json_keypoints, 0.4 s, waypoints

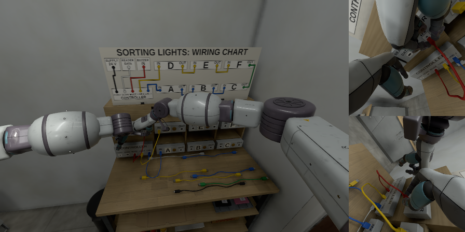R 778 177 233, 44 8 -89, -11 99 3, 0, tips 22 46 153, 25 73 154, 9 56 78. L 713 312 211, -1 38 -92, -96 -27 -10, 16, tips 21 -33 153, 23 -84 155, 9 -54 92. Base. Head 0 29. Camera 157 0 695, 88 0 -48, 0 -100 0
{"right": {"points": [725.4, 167.1, 340.5, 779.2, 166.9, 232.8, 776.9, 186.8, 233.5], "thumb": [22.4, 46.4, 152.5], "index": [24.5, 72.7, 154.0], "middle": [8.8, 56.3, 78.2]}, "left": {"points": [714.4, 266.2, 321.6, 696.1, 307.3, 208.9, 730.5, 317.1, 212.7], "thumb": [21.2, -32.7, 153.1], "index": [22.6, -83.9, 155.0], "middle": [8.8, -54.3, 92.4]}, "base": [0.0, 0.0, 0.000], "head": [-0.001, 0.501]}

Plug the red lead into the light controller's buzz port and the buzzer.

{"right": {"points": [728.5, 166.0, 341.1, 781.4, 167.3, 233.0, 779.3, 187.1, 234.0], "thumb": [24.6, 62.1, 147.2], "index": [27.1, 56.0, 147.8], "middle": [8.8, 55.6, 78.8]}, "left": {"points": [714.2, 266.2, 321.7, 696.1, 307.3, 209.0, 730.3, 317.1, 212.8], "thumb": [21.1, -32.8, 153.1], "index": [22.5, -83.7, 154.9], "middle": [8.8, -54.2, 92.2]}}
